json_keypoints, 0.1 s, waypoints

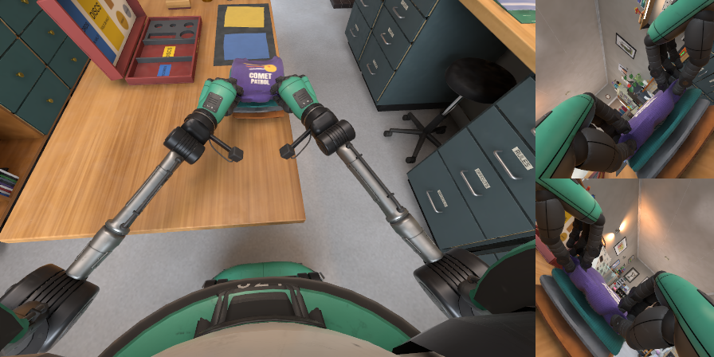R 592 -70 80, 73 22 -64, 53 42 74, 0, tips 24 46 122, 22 61 127, 4 54 125, -12 50 121, -28 52 109. L 592 46 80, 73 -22 -64, -53 41 -74, 0, tips 19 -45 123, 21 -62 128, 3 -56 126, -13 -49 121, -28 -51 109. Base. Head -4 54. Camera 132 -5 477, 46 -4 -89, -7 -100 1
{"right": {"points": [504.1, -96.4, 157.3, 586.8, -74.2, 72.6, 597.3, -65.8, 87.4], "thumb": [23.5, 46.4, 122.0], "index": [22.1, 61.3, 127.2], "middle": [4.5, 54.1, 125.1], "ring": [-12.3, 49.8, 121.3], "little": [-27.7, 51.5, 109.2]}, "left": {"points": [503.9, 71.9, 156.6, 586.8, 49.9, 72.1, 597.4, 41.7, 86.9], "thumb": [18.6, -45.1, 122.6], "index": [21.1, -62.0, 127.6], "middle": [3.1, -56.4, 125.9], "ring": [-12.7, -49.3, 121.2], "little": [-27.5, -50.9, 109.2]}, "base": [0.0, 0.0, 0.000], "head": [-0.069, 0.942]}

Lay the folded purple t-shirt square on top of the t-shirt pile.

{"right": {"points": [503.9, -96.7, 155.4, 585.4, -74.5, 69.6, 596.2, -66.1, 84.2], "thumb": [17.5, 59.3, 116.1], "index": [20.1, 43.3, 121.2], "middle": [4.3, 47.6, 122.2], "ring": [-12.3, 49.7, 121.3], "little": [-27.6, 52.5, 109.2]}, "left": {"points": [503.3, 71.5, 154.5, 585.7, 49.8, 69.5, 596.4, 41.6, 84.2], "thumb": [19.8, -72.1, 107.6], "index": [19.4, -35.8, 116.5], "middle": [4.2, -45.2, 120.2], "ring": [-12.7, -50.1, 121.2], "little": [-27.5, -50.8, 109.2]}, "base": [0.2, -0.3, 0.001], "head": [-0.051, 0.941]}
